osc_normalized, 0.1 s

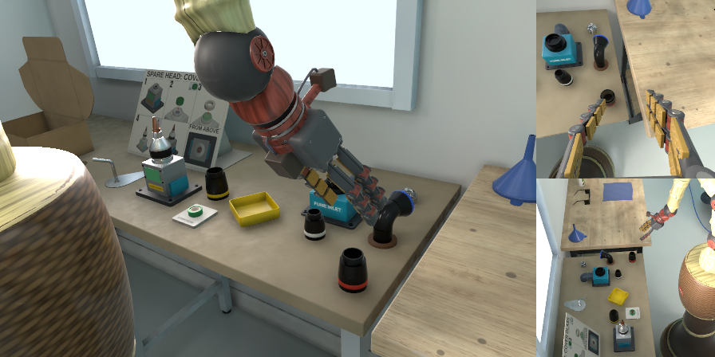R 296 -447 218, 51 -30 -81, -38 -92 10, 68. Base. Camera -232 -583 515, 81 40 -43, 41 -91 -8

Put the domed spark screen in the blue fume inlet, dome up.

[0.149, -0.008, -0.034, 0.041, 0.043, 0.023, -0.03, 0.000, 0.000, 0.000]
